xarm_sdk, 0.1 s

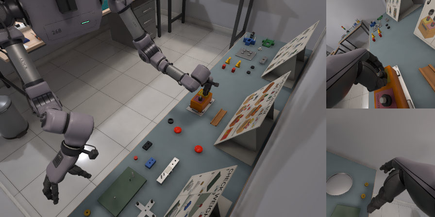R 562 -289 1039, 11 -1 -99, 5 -100 2, 96, tips 15 -12 123, 26 105 124, 5 106 125, -16 106 122, -40 102 103. L 414 505 886, 0 0 -100, 43 -90 0, 23, tips 16 -28 124, 22 -66 125, 5 -68 125, -11 -40 59, -27 -38 54. Base. Camera 988 -228 1720, -55 41 -73, 62 79 -2
right.set_servo_cartesian([562.4, -289.0, 1038.9, 179.0, -6.4, 2.7])
right.set_gripper_position(850)
right.move_thumb(15.0, -12.0, 123.1)
right.move_index(25.9, 105.4, 124.4)
right.move_middle(5.0, 106.3, 125.3)
right.move_ring(-16.1, 106.2, 121.7)
right.move_little(-39.7, 102.0, 103.2)
left.set_servo_cartesian([414.0, 505.1, 886.0, 179.8, -0.2, 25.7])
left.set_gripper_position(206)
left.move_thumb(15.6, -28.5, 123.8)
left.move_index(22.1, -65.5, 125.2)
left.move_middle(5.0, -67.9, 124.9)
left.move_ring(-11.5, -40.5, 58.7)
left.move_little(-27.2, -37.7, 53.5)
base.move(0.0, 0.0, 0.0)

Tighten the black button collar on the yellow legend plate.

right.set_servo_cartesian([562.1, -288.8, 1038.7, 179.0, -6.4, 2.7])
left.set_servo_cartesian([413.5, 504.3, 886.0, 180.1, -0.5, -2.3])
left.set_gripper_position(76)
left.move_thumb(16.5, -42.9, 119.7)
left.move_index(21.1, -56.6, 123.2)
left.move_middle(5.0, -60.1, 122.0)
left.move_ring(-11.4, -41.3, 57.3)
left.move_little(-27.2, -38.7, 51.5)
